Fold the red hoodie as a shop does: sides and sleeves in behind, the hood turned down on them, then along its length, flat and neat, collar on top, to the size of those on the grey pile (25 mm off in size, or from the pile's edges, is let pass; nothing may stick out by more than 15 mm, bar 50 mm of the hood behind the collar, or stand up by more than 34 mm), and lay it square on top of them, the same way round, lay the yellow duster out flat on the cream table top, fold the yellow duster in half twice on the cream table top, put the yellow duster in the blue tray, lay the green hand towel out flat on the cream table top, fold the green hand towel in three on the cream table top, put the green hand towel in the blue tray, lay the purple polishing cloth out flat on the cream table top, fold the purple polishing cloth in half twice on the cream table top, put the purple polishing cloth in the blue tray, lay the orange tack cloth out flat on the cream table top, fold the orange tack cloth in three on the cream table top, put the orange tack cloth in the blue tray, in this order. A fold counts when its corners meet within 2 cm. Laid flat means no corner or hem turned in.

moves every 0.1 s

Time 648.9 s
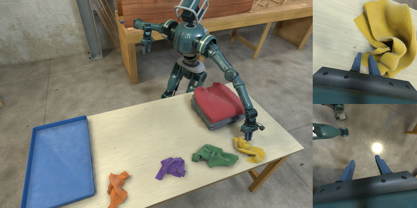C544 R479717638493600494437491422060e458681710 L666783446511594467407498463021e638703529

L500503501501500499495
hold
L501504501500500499494
hold
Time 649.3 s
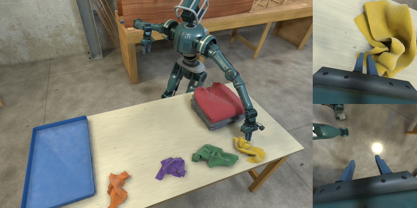C544 R479717638493600494437491422060e458681710 L666783446511594467407498463011e639702529

L501504501501501500496
hold
L500504501501500499495
hold
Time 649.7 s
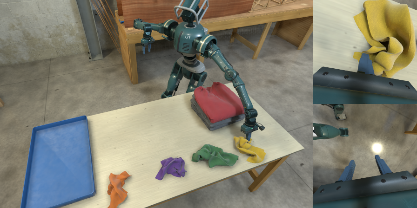C544 R479717638493600494437491422060e458681710 L666783446511594467407498463000e638703529

hold
L500503501
hold
hold
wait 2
